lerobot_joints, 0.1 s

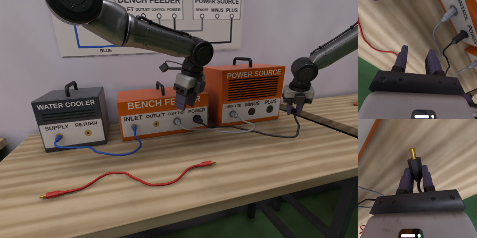R joints -25 37 -40 94 -12 -50 92, 141 -304 98, 25 -16 -96, -54 -84 0, 23. L joints -6 34 -72 109 -12 -82 115, 139 155 177, 23 17 -96, 61 -79 0, 42. Torso joints 775. Base. Camera -475 338 351, 91 -24 -34, -26 -96 -4
{"right_j1.pos": -25.1, "right_j2.pos": 36.6, "right_j3.pos": -40.1, "right_j4.pos": 93.9, "right_j5.pos": -11.6, "right_j6.pos": -50.1, "right_j7.pos": 91.7, "right_grip.pos": 24, "left_j1.pos": -6.0, "left_j2.pos": 34.0, "left_j3.pos": -72.4, "left_j4.pos": 109.3, "left_j5.pos": -11.7, "left_j6.pos": -81.7, "left_j7.pos": 115.0, "left_grip.pos": 45, "t1.pos": 775.4, "forward.pos": 0.0, "left.pos": 0.0, "turn_left.pos": 0.0}

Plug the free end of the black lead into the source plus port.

{"right_j1.pos": -21.7, "right_j2.pos": 39.8, "right_j3.pos": -44.2, "right_j4.pos": 94.2, "right_j5.pos": -9.4, "right_j6.pos": -47.6, "right_j7.pos": 85.0, "right_grip.pos": 0, "left_j1.pos": -6.1, "left_j2.pos": 34.0, "left_j3.pos": -72.3, "left_j4.pos": 109.4, "left_j5.pos": -11.7, "left_j6.pos": -81.8, "left_j7.pos": 115.0, "left_grip.pos": 45, "t1.pos": 775.0, "forward.pos": 0.0, "left.pos": -0.1, "turn_left.pos": 0.0}
